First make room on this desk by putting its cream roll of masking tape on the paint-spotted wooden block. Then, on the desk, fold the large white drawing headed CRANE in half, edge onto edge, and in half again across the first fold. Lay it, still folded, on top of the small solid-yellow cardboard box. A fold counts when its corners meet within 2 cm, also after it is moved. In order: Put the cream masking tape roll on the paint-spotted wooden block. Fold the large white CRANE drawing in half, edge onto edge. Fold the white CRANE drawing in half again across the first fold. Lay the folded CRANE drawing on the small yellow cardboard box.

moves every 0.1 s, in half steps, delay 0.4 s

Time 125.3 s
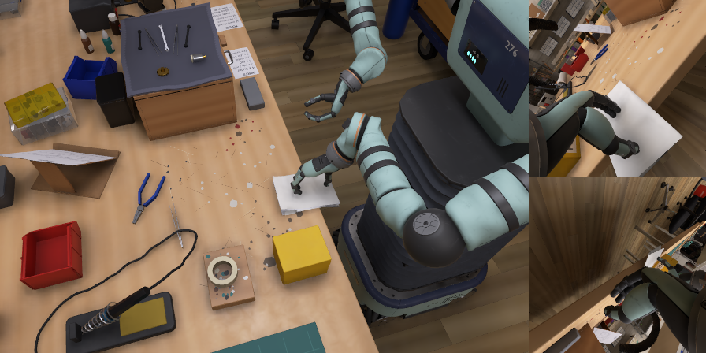C556 R529705448406531510503537407015t512526605i518554605m503553606e561640524 L526708388500600496599501515056t513495604i518426605m504427605e564646322

L498494502
L502490500500502500500
L502482498
L502474498
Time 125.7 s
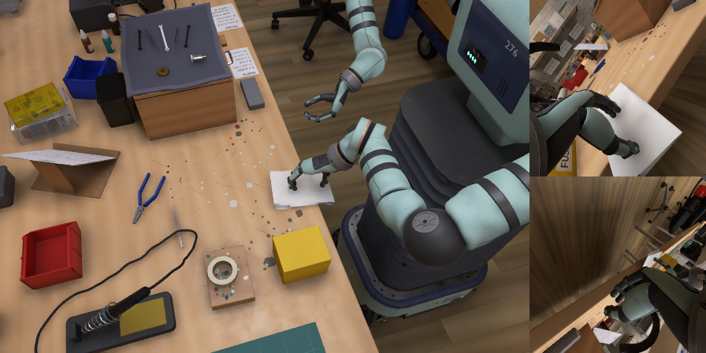C556 R529705448406531510503537407015t512526605i518554605m503553606e561640524 L524709390493600495600507503056t513495604i518426605m504427605e564644322

L502466500
L502456500
L502454500
L502458500e491474496
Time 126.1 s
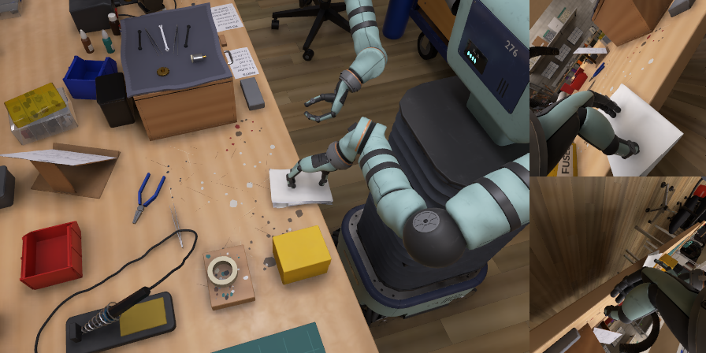C556 R529705448406531510503537407015t512526605i518554605m503553606e561640524 L524706390492600496600508501056t513495604i518426605m504427605e563642321

L502468498
L504480499
L502488500
hold
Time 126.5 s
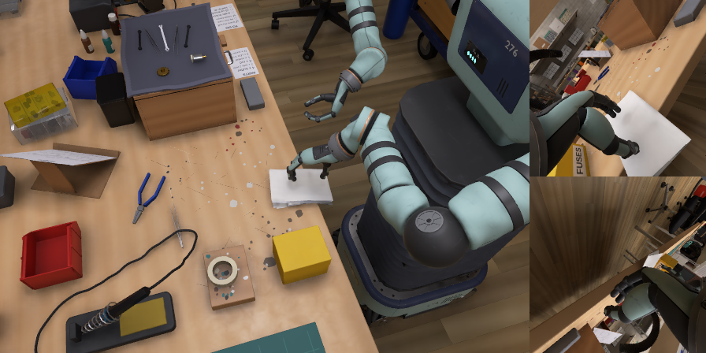C556 R529705448406531510503537407015t512526605i518554605m503553606e561640524 L524698390492600496600508501056t513495604i518426605m504427605e562638320

hold
hold
L506510479500494498500
L507524458500488498500
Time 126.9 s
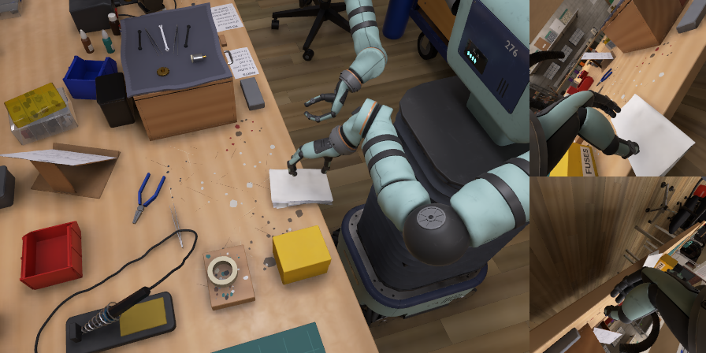C556 R529705448406531510503537407015t512526605i518554605m503553606e561640524 L524694390492600496600508501056t513495604i518426605m504427605e561636319

L506534454500488498500
L505540462500492498500
L504542479
L503538493500498500500e505516503
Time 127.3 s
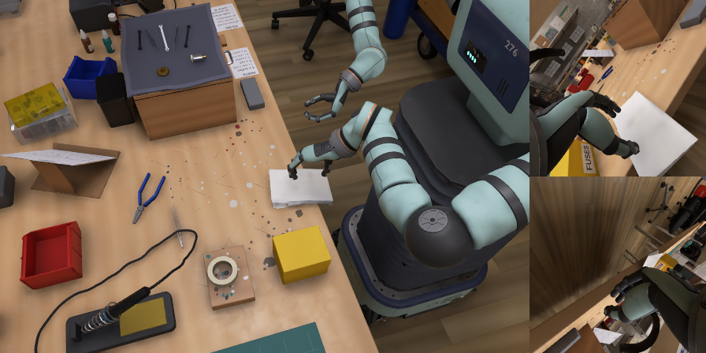C556 R529705448406531510503537407015t512526605i518554605m503553606e561640524 L524697386494600495600507505056t513495604i518426605m504427605e563638317

L504526499
L502514498
L507504495500496500500
L513498492500492500500
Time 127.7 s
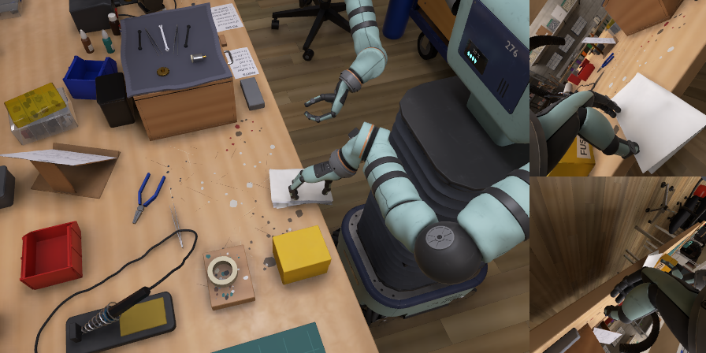C556 R529705448406531510503537407015t512526605i518554605m503553606e561640525 L525706381495600495599505509056t513495604i518426605m504427605e566642315

L516498489500488502500
L520500486501486504500
L520500486499488506500
L517500491498490511500
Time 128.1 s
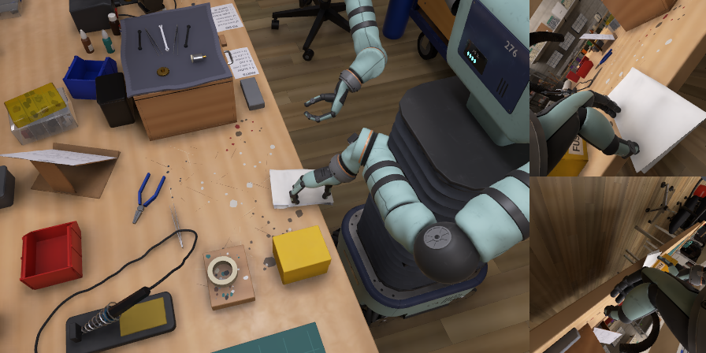C556 R529705448406531510503537407015t512526605i518554605m503553606e561640525 L526708380495600495599506512056t513495604i518426605m504427605e567644315

L511502494495494519500
L508506499493498528500e510524510
L506508501492500532500e511528514
L504510501492500536500e515534516
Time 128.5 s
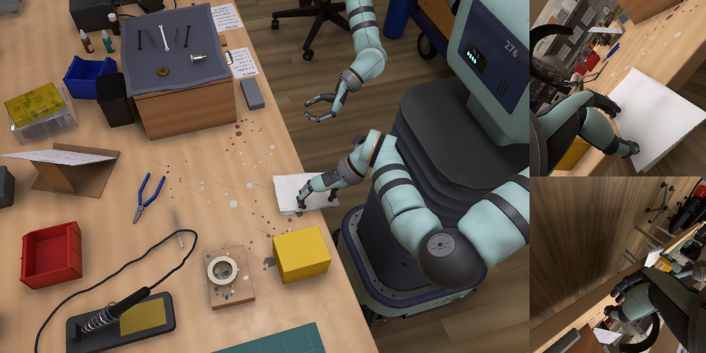C556 R529705448406531510503537407015t512526605i518554605m503553606e561640525 L529709377491599494597511521056t513495604i518426605m504427605e569648314

L504510499492500536500
L504510499492500536500
L504508499494500532500e530542511
L502506500496500523500e534540506
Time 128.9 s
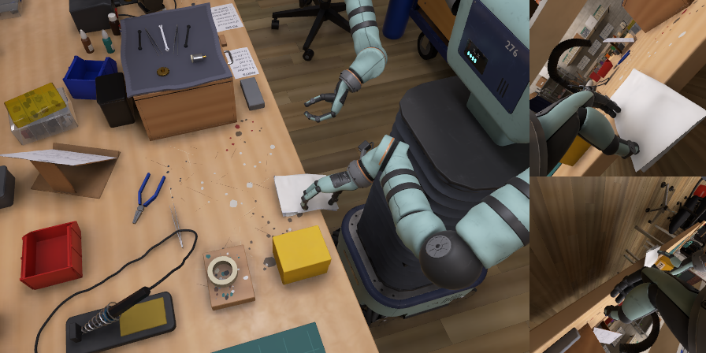C556 R529705448406531510503537407015t512526605i518554605m503553606e561640524 L529711377468594488592534521056t513495604i518426605m504427605e572654317

L502504498497500517500
L502502498498500513500e515516503
L502498500499500506500
L502498500
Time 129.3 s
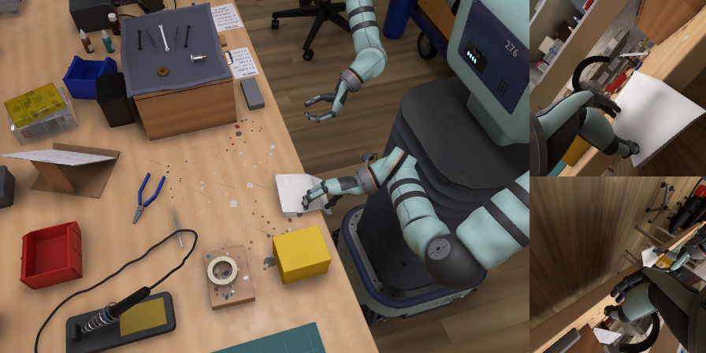C556 R529705448406531510503537407015t512526605i518554605m503553606e561640524 L529713377448584484582554519056t513495604i518426605m504427605e579663319

hold
hold
hold
L500492498502500489500
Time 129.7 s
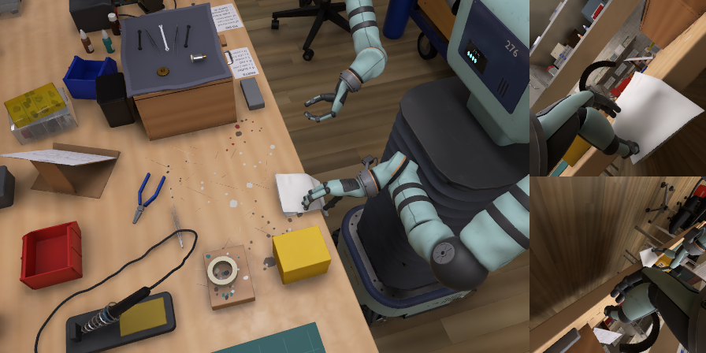C556 R529705448406531510503537407015t512526605i518554605m503553606e561640524 L529713377443581483579559518056t513495604i518426605m504427605e581665320

L500488498504500477500
L502486498506500468500
L502486498508500466500
L500486498508500466500e481470485
L498486498508500464500e477466488
L496484499508500464500e479468487
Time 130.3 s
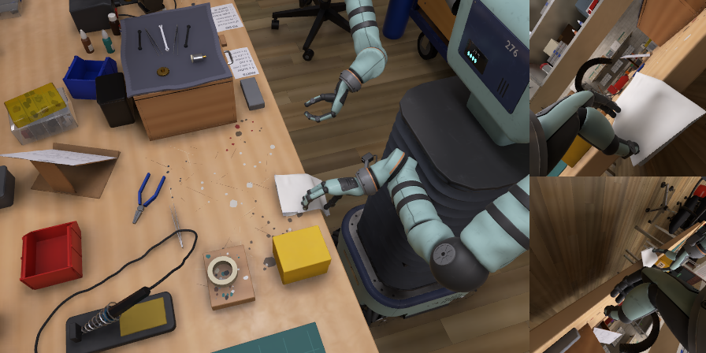C556 R529705448406531510503537407015t512526605i518554605m503553606e561640524 L529712377453587484585549519056t513495604i518426605m504427605e579662317

L493484497508500466500e480468489
L491486497508500468500
L489488496507500472500
L493488497
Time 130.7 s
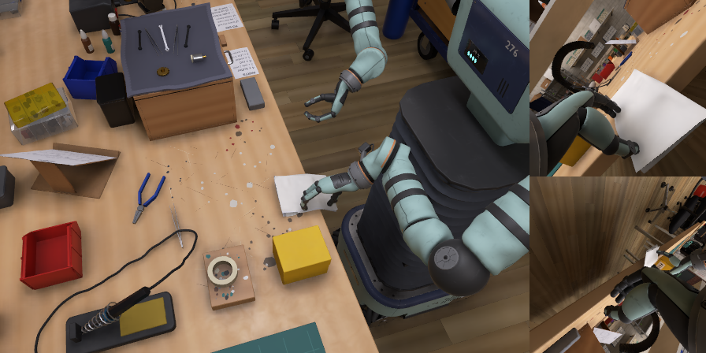C556 R529705448406531510503537407015t512526605i518554605m503553606e561640524 L529710377478597490595523522056t513495604i518426605m504427605e575656314

L500486498501500496500
L504476499
L500462500
L489454504
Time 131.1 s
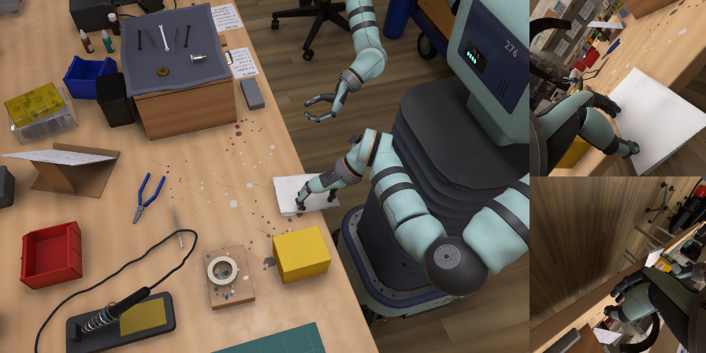C556 R529705448406531510503537407015t512526605i518554605m503553606e561640524 L528708377500600495597501522056t513495604i518426605m504427605e572651313

L478454512502500498500
L467462518501500496500e473472519
L463472519501500496500
L475484511
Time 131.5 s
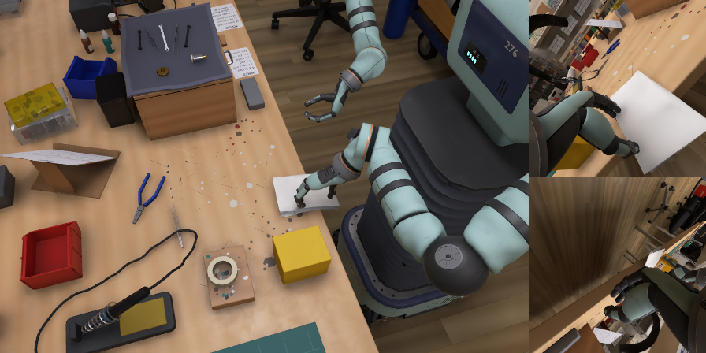C556 R529705448406531510503537407015t512526605i518554605m503553606e561640525 L527702377501600496597500522056t513495604i518426605m504427605e571648313

hold
L502496498500500500500
hold
hold
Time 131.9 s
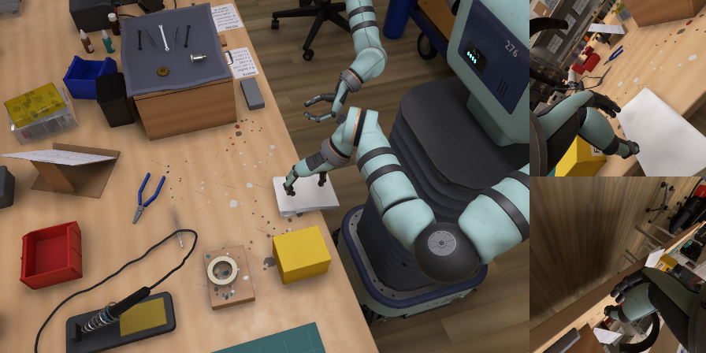C556 R529705448406531510503537407015t512526605i518554605m503553606e561640524 L520695381504600497597497522056t513495604i518426605m504427605e566644317

L498520502498502502500
L497542505499504504500
L497546505501504506500
L496542503501504506500
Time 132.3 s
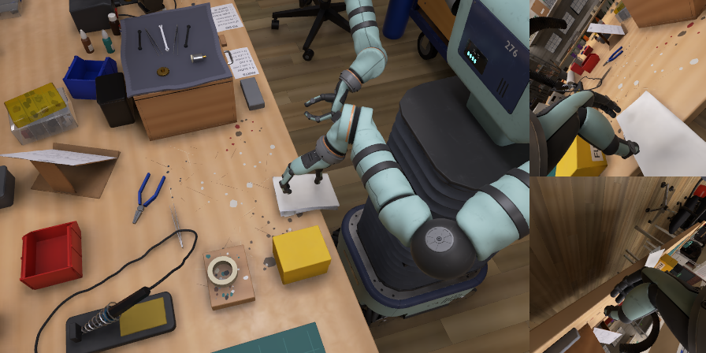C556 R529705448406531510503537407015t512526605i518554605m503553606e561640524 L519695381504600496597497522056t513495604i518426605m504427605e566644317

L498528500
L502516500500502500500
L500504500500506500500
L496498503500510500500
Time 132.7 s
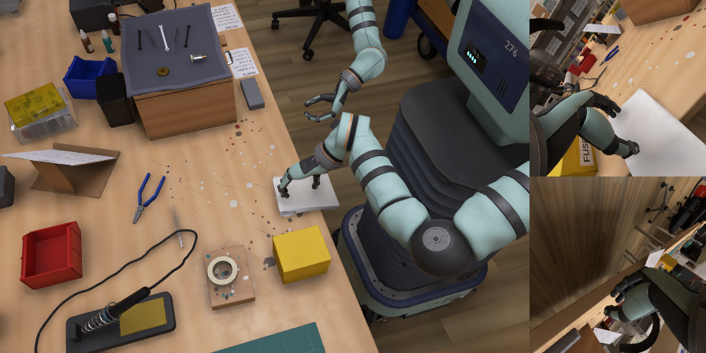C556 R529705448406531510503537407015t512526605i518554605m503553606e561640525 L518704382501600496598500520056t513495604i518426605m504427605e568649319

L493496505500516498500
L489496508501524496500
L487496508501528494500
L485494509501532494500e487472496
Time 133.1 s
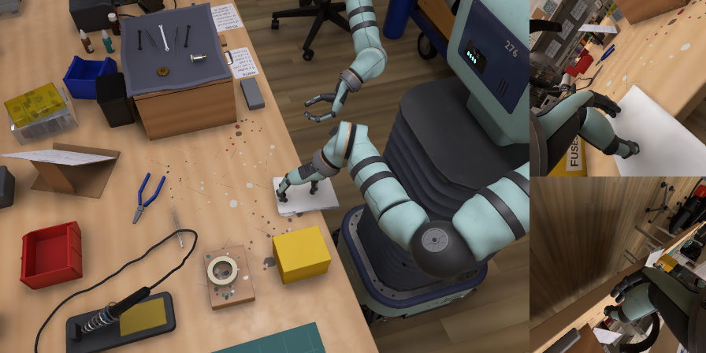C556 R529705448406531510503537407015t512526605i518554605m503553606e561640525 L517707382501600496599500516056t513495604i518426605m504427605e568649319

L484494511501534494500
L484494511499534494500
L486494511499532494500
L486494511499530496500
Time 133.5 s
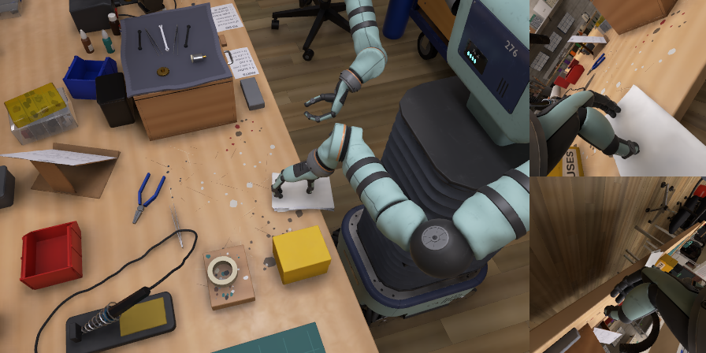C556 R529705448406531510503537407015t512526605i518554605m503553606e561640524 L515707384503600495600496498056t513495604i518426605m504427605e566645318

L491496508499522496500
L495496505502514498500
L498494500
L502490498500502500500
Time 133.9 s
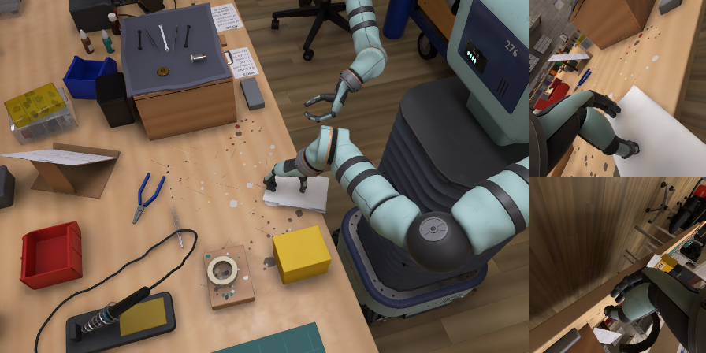C556 R529705448406531510503537407015t512526605i518554605m503553606e561640524 L511707387507600493596492473056t513495604i518426605m504427605e563640319

L504476499
L504462499
L509452492501500504500
L515452483503500508500
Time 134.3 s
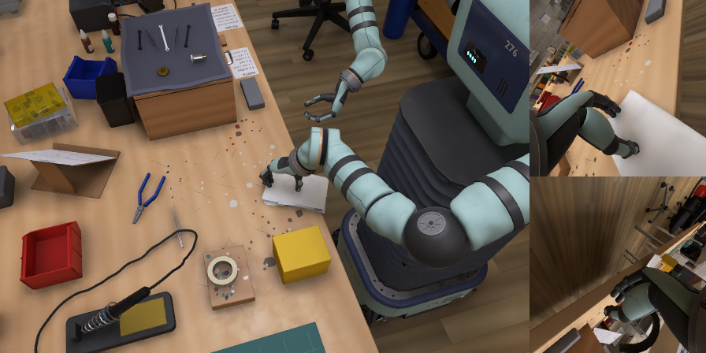C556 R529705448406531510503537407015t512526605i518554605m503553606e561640524 L509706388508599493593490464056t513495604i518426605m504427605e563639320

L522466474509500517500e522492451
L529482468513500526500
L531490468516500530500
L531492468516500532500
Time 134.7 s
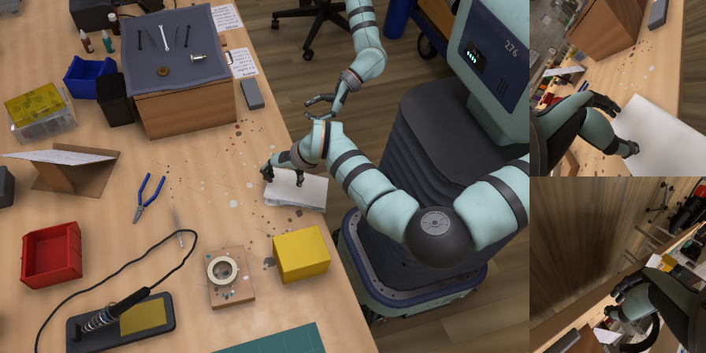C556 R529705448406531510503537407015t512526605i518554605m503553606e561640524 L510698387505600493593492464056t513495604i518426605m504427605e563635315

L531494468516500532500
L531494468516500530500
L528494473513500528500
L522496478511500525500
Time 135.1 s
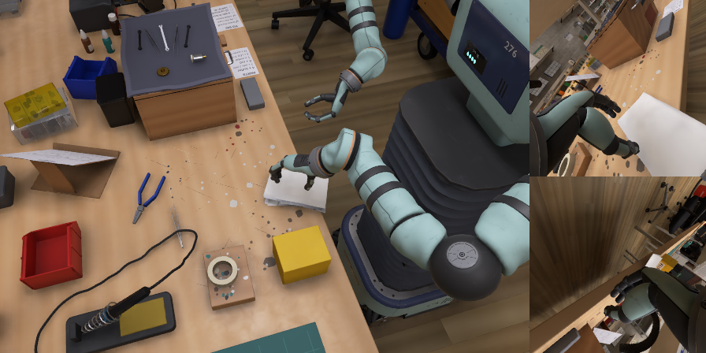C556 R529705448406531510503537407015t512526605i518554605m503553606e561640525 L515694381486599503592514464056t513495604i518426605m504427605e574640302

L514498485
hold
L502498500500500502500
hold
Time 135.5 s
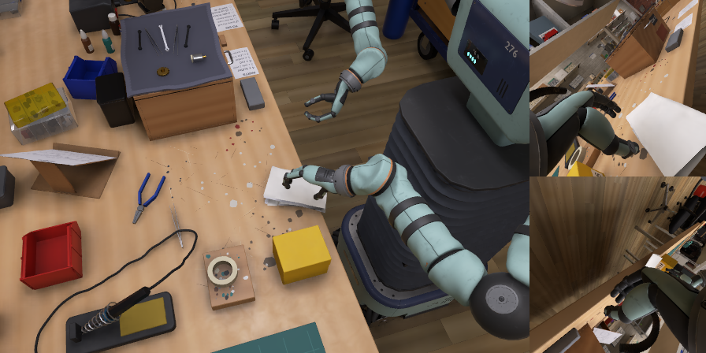C556 R529705448406531510503537407015t512526605i518554605m503553606e561640525 L520693375465593513587537467056t513495604i518426605m504427605e588648294

L502498500
L502500500
L509506503500490502500
L517514503503482506500
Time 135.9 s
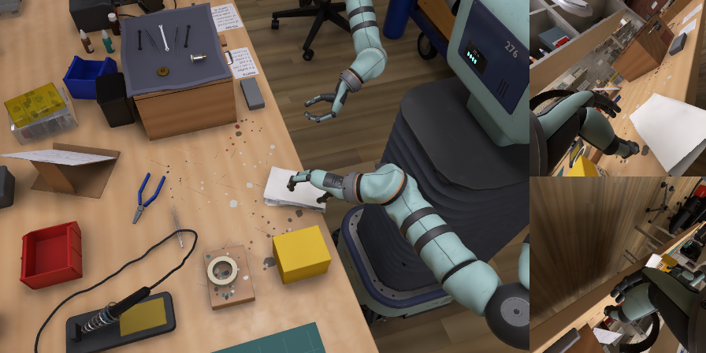C556 R529705448406531510503537407015t512526605i518554605m503553606e561640525 L521693374462591514585541467056t513495604i518426605m504427605e589649293

L517522505503480508500e524548520
L515526503501484506500
L511526502500490502500
L506526501
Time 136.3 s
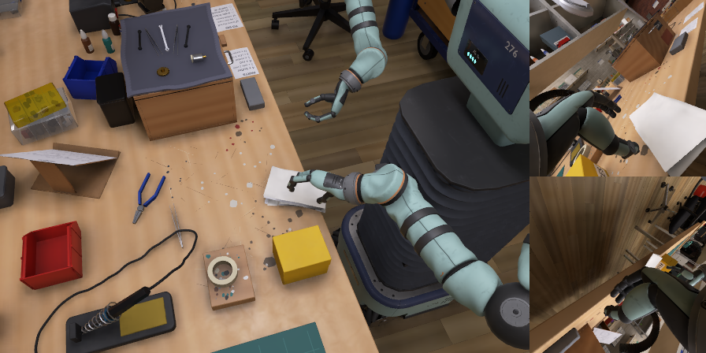C556 R529705448406531510503537407015t512526605i518554605m503553606e561640525 L522694374460591513586542472056t513495604i518426605m504427605e592654295

L504520499
L502516500
L502512500
L502508500
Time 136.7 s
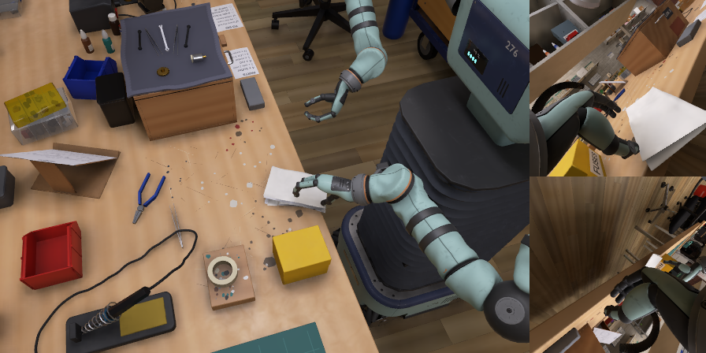C556 R529705448406531510503537407015t512526605i518554605m503553606e561640524 L525700375456589510587545481056t513495604i518426605m504427605e595661299

L502506500
L502504500
L502502500
hold
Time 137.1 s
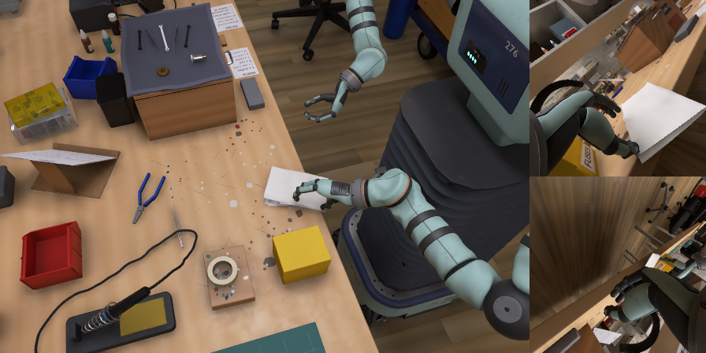C556 R529705448406531510503537407015t512526605i518554605m503553606e561640524 L525704375456589510587545481056t513495604i518426605m504427605e596662299

hold
hold
hold
hold
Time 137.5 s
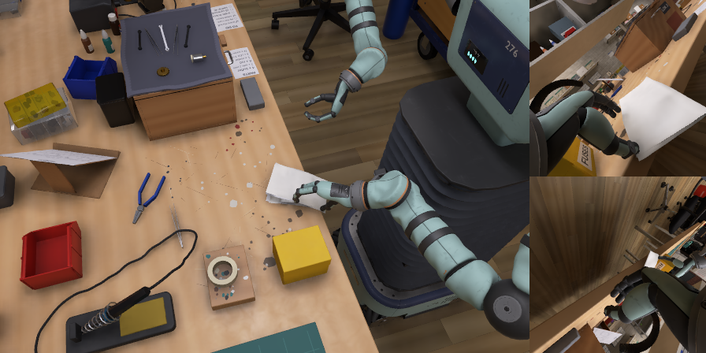C556 R529705448406531510503537407015t512526605i518554605m503553606e561640524 L525706375456589510587545481056t513495604i518426605m504427605e597663300

hold
hold
Lt499500500
hold
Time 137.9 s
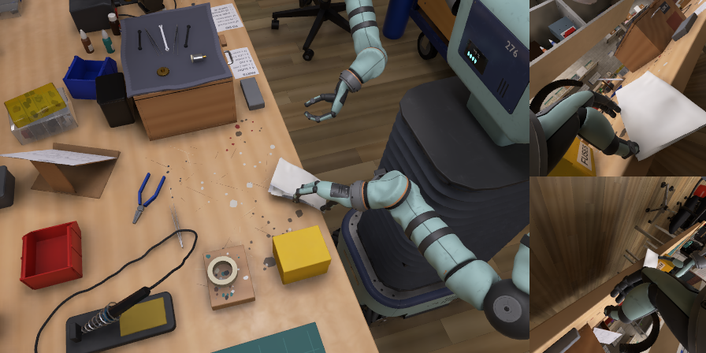C556 R529705448406531510503537407015t512526605i518554605m503553606e561640524 L525706375456589510587545481056t513495604i518426605m504427605e597663300

hold
L498498498
L495498497
L493498495
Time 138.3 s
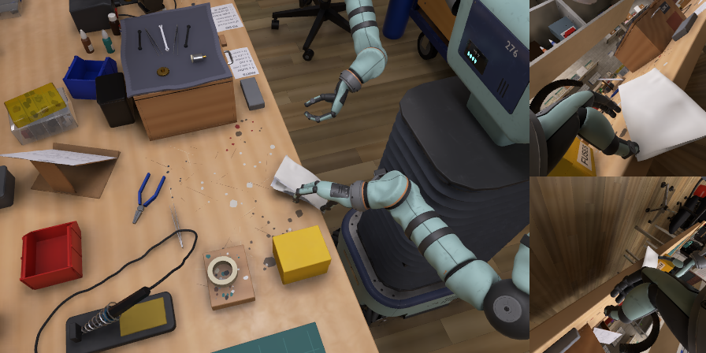C556 R529705448406531510503537407015t512526605i518554605m503553606e561640524 L525706375456589510587545481056t513495604i518426605m504427605e597663300

L491498494t499498500
L490498492
L490500492t497495501
L489502494t496493501
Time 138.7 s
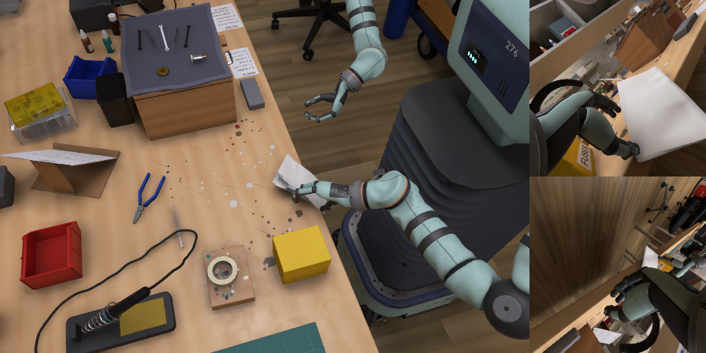C556 R529705448406531510503537407015t512526605i518554605m503553606e561640524 L524706374456589510587545481058t513497604i518426605m504427605e596662300

L491502494t495491501
L493502495t493489500
Lt492487500
Lt491486500
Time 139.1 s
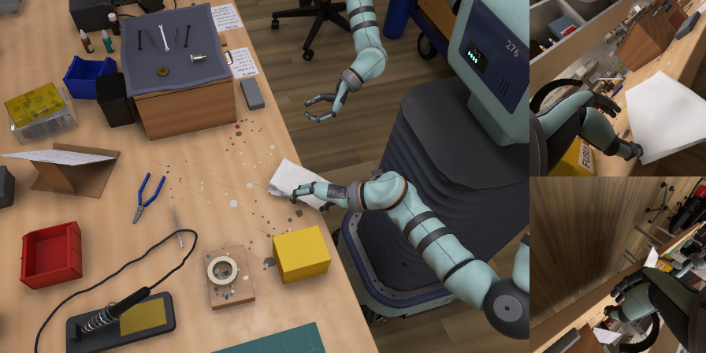C556 R529705448406531510503537407015t512526605i518554605m503553606e561640524 L523705374457590510588544481062t517501604i518426605m504427605e595661299

Lt491484500
Lt490483500
Lt489482499
Lt489480499
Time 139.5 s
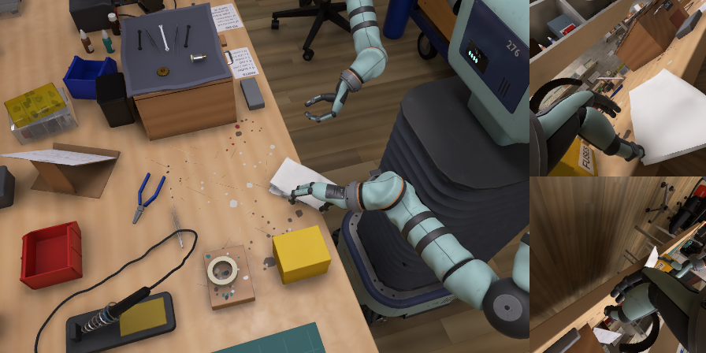C556 R529705448406531510503537407015t512526605i518554605m503553606e561640524 L522705373458590510588544481063t517502604i518426605m504427605e595661299

R492490489497502496500t500494500i500505501m500506500 Lt489479499
R477480476492506489500t500488500i500511501m500511500 Lt488478498
R462470460487508482500t500484500i500516501m500516500 Lt488478498
R450460450482510477500t500484500i500516500m500515500 Lt488477498e496494499
R445456443481512475500 Lt488476498
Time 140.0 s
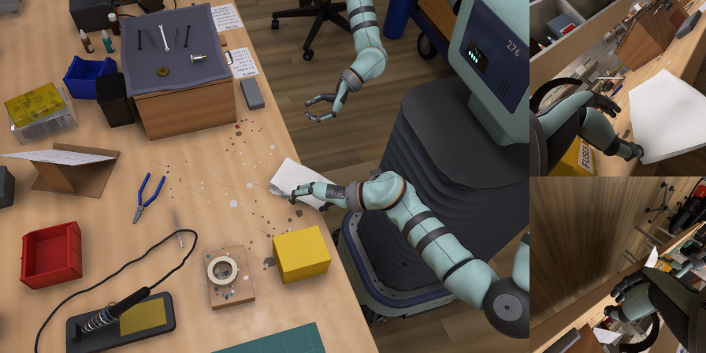C556 R528704447406532510503536407017t512525605i518554605m503554606e560640524 L523705374458590510588543481062t516501604i518426605m504427605e595661300

R445456441481512475500 Lt488475497
R448462438479512475500 Lt488474497
R456472435479514473500m500501500e452492458 Lt487473497
R464482437479514473500 Lt487472496
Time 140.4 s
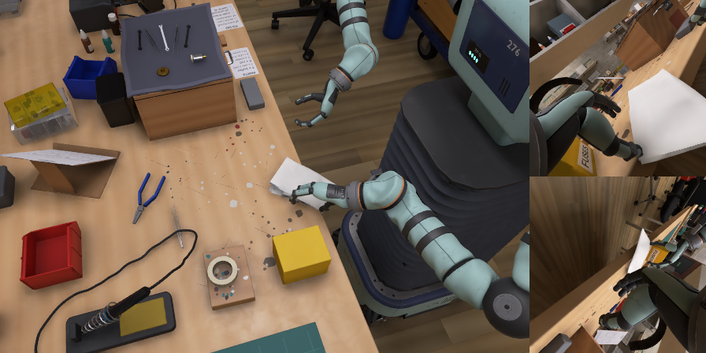C556 R519698438413548512500525403051t512508605i518572606m503571606e553637520 L523705374458590510588543482061t515500604i518426605m504427605e595661300

R474490444479512475500 Lt487472496
R482494446479512475500 L488500492497502507500t487471496
R484496446479512473500 Lt487470495
R484498448481512473500
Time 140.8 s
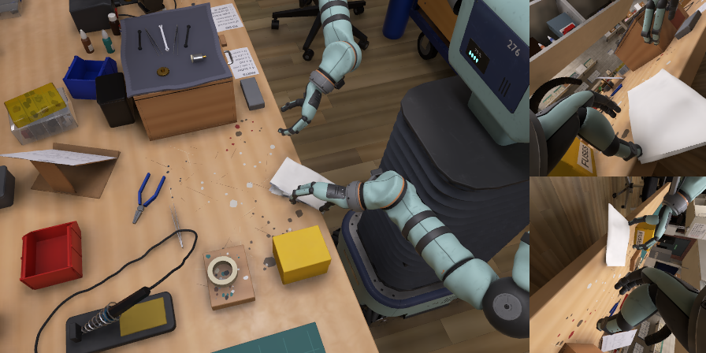C556 R509692424426566511493510401056t512505605i518574606m503573606e543636511 L523705374458590510588543482060t515499604i518426605m504427605e595661300

R484500448481512475500 Lt487469495
R484500448479512475500
R482500446479512475500 Lt486468494
R483500448479512475500
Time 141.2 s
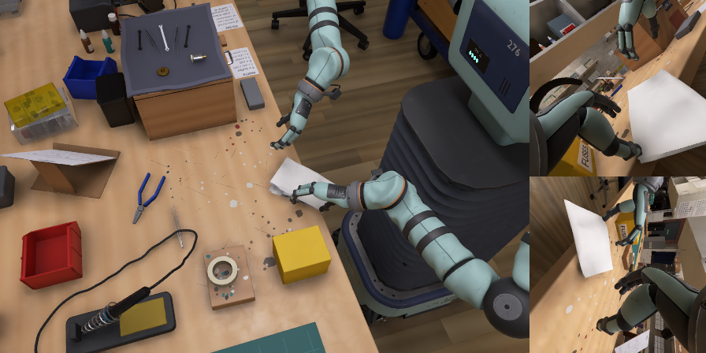C556 R506692412441581506484496401056t512505605i518574606m503573606e538638503 L523705374458590510588543482059t515499604i518426605m504427605e595661300

R484500448479512475500 Lt486467494
R484502448479512473500
R484502448479512473500 Lt486467493
R485500450479512475500 Lt486466493
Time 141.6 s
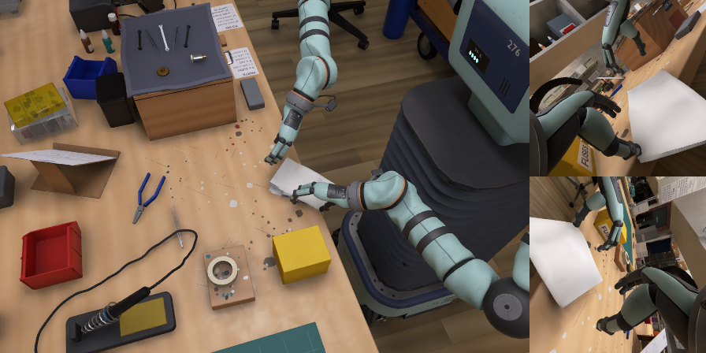C556 R503693401458591498473485405056t512505605i518574606m503573606e535641495 L523705374458590510588543482059t514498604i518426605m504427605e595661300

R485502452482512477500
R484502458484512479500 Lt485467493
R488500466487508484500e493504475
R492500477490504490500e495500485 Lt486468494
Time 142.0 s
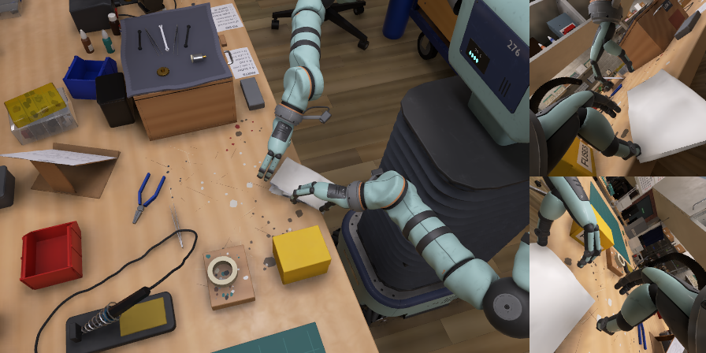C556 R501694389476596486461477411056t512505605i518574606m503573606e533645487 L523706374458590511588543482059t514498604i518426605m504427605e595661300

hold
Lt486469494
hold
Lt486469495
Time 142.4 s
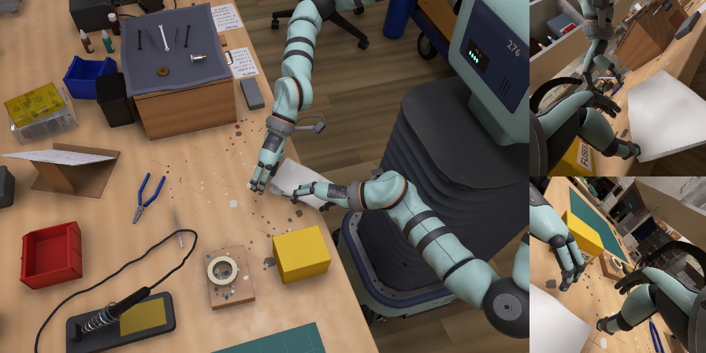C556 R499694382487597478452474416056t512505605i518574606m503573606e531646482 L523706374458590511588543482059t513498604i518426605m504427605e595661300

Lt486470495
hold
R498502498 Lt486470495
hold
Lt487471495
hold
Lt487471496
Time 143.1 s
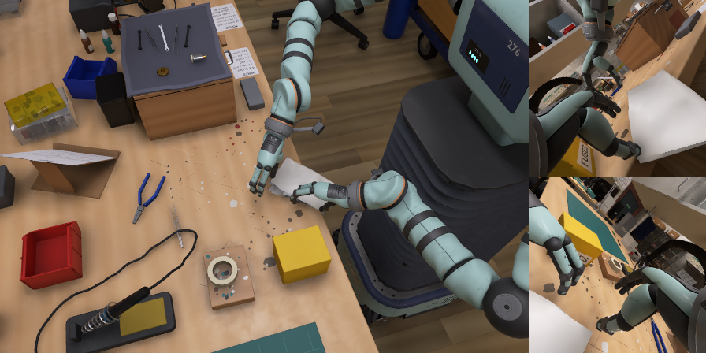C556 R499694382487597477452474416056t512505605i518574606m503573606e531646481 L523705374458590511588543482059t514498604i518426605m504427605e595661300

R500500500
R500506502
R503514506502502500500
R503520504
R500522500 Lt488471496
R498524498
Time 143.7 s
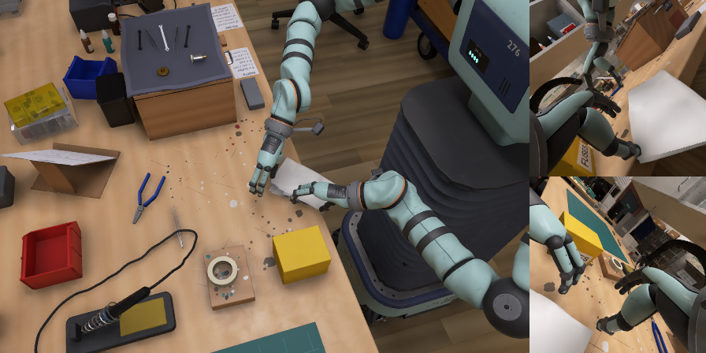C556 R499695382487597477452474416056t512505605i518574606m503573606e532647482 L523705374458590511588543482059t514498604i518426605m504427605e595661300

R496524499
R498522498
R498520498
R496516499 Lt488471496
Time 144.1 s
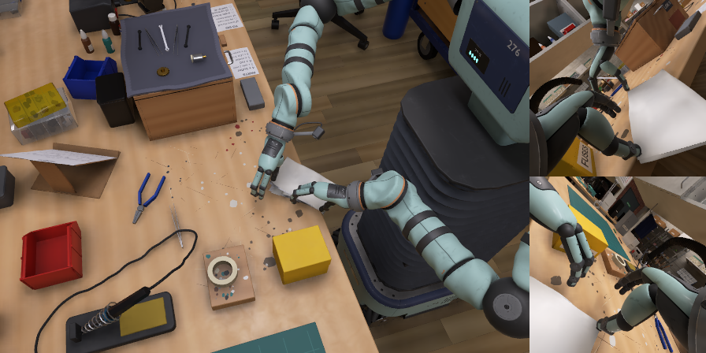C556 R499700383487597478451475416056t512505605i518574606m503573606e533649481 L523705374458590510588543482059t514499605i518426605m504427605e595661300

R496514499
R498510498
R500506498
R500504498
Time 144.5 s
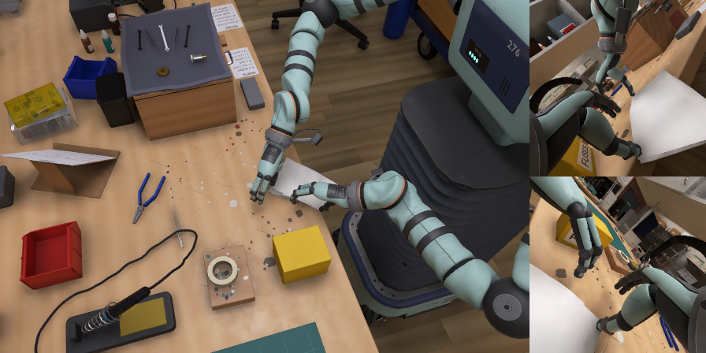C556 R498705382487597478451475416056t512505605i518574606m503573606e534652480 L523705374458590510588543482060t514499605i518426605m504427605e595661300

hold
R498500500
Rt501500500
Lt488470496
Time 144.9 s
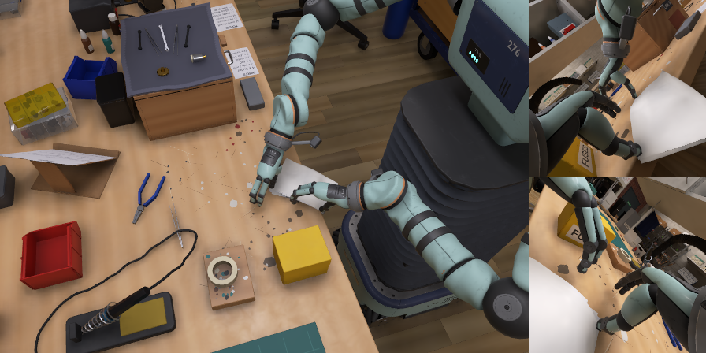C556 R498707382487597478451475416056t512505605i518574606m503573606e534653480 L523705374458590510588543482060t514499605i518426605m504427605e595661300

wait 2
R500502498 L491500496
L497500496t489470495
L500498498t489471495
L500496500
R500502500 L498492498
R500502500 L493486497
